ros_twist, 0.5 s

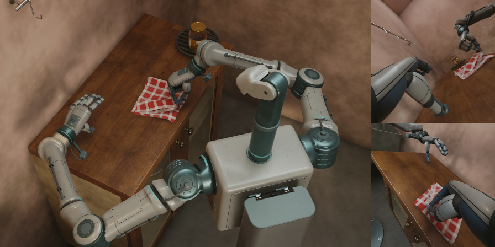R 492 107 958, -23 7 -97, 30 95 0, 0, tips 16 42 122, 17 55 121, 7 33 70, -8 29 64, -17 31 56. L 494 398 975, 56 -52 -64, -47 44 -76, 93, tips 15 10 122, 21 -104 119, 4 -105 123, -13 -106 120, -28 -101 98. Camera -656 421 2358, 59 -18 -79, -27 -96 1

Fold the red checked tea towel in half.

right_twist: {linear: {x: -0.034, y: 0.021, z: -0.021}, angular: {x: -0.05, y: -0.20, z: 0.11}}
right_gripper: {position: 0.000}
right_thumb: {thumb_x: 0.000, thumb_y: 0.000, thumb_z: 0.000}
right_index: {index_x: 0.000, index_y: 0.000, index_z: 0.000}
right_middle: {middle_x: 0.000, middle_y: 0.000, middle_z: 0.000}
right_ring: {ring_x: 0.000, ring_y: 0.000, ring_z: 0.000}
right_little: {little_x: 0.000, little_y: 0.000, little_z: 0.000}
left_twist: {linear: {x: 0.000, y: 0.000, z: 0.000}, angular: {x: 0.00, y: 0.00, z: 0.00}}
left_gripper: {position: 0.093}
left_thumb: {thumb_x: 0.000, thumb_y: 0.000, thumb_z: 0.000}
left_index: {index_x: 0.000, index_y: 0.000, index_z: 0.000}
left_middle: {middle_x: 0.000, middle_y: 0.000, middle_z: 0.000}
left_ring: {ring_x: 0.000, ring_y: 0.000, ring_z: 0.000}
left_little: {little_x: 0.000, little_y: 0.000, little_z: 0.000}
